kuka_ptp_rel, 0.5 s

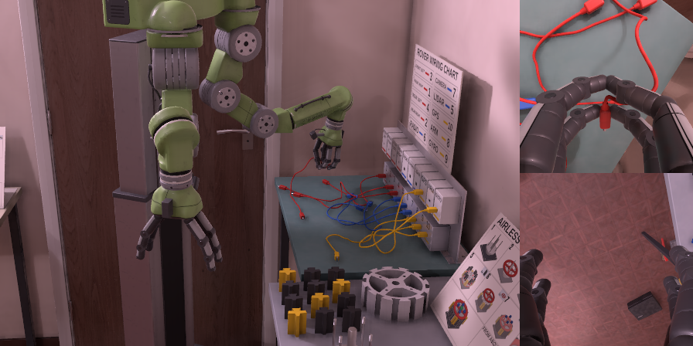R joints 63 6 88 23 111 158 44, 297 -617 297, 0 0 -100, 100 7 0, 126, tips 18 -74 147, 18 74 147, -18 74 147, -18 -74 147. L joints 48 -22 63 62 46 -142 -35, 286 484 96, -20 2 -98, -76 63 16, 0, tips 18 4 145, 18 -5 145, -18 -12 146, -18 10 146. Torso joints 821. Base. Camera 847 -1629 918, -33 87 -37, 93 36 1

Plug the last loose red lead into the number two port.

L: PTP_REL {A1 -1.32, A2 8.29, A3 -6.21, A4 -0.07, A5 1.59, A6 6.02, A7 -18.64}
